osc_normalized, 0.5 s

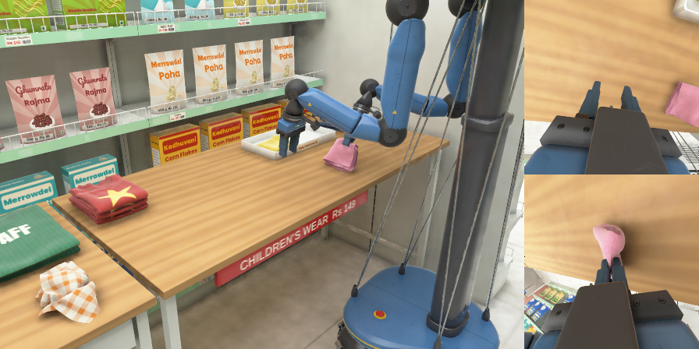R 345 46 894, 7 47 -88, -7 -88 -47, 9. L 396 343 933, 21 -7 -98, -3 -100 7, 40. Base. Camera -518 1423 1454, 64 -66 -40, -72 -69 -1

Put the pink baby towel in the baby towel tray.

[0.147, -0.026, 0.222, 0.053, -0.056, -0.030, 1.00, 0.000, 0.000, 0.000, 0.000, 0.000, 0.000, 0.14, 0.000, 0.000, 0.000]
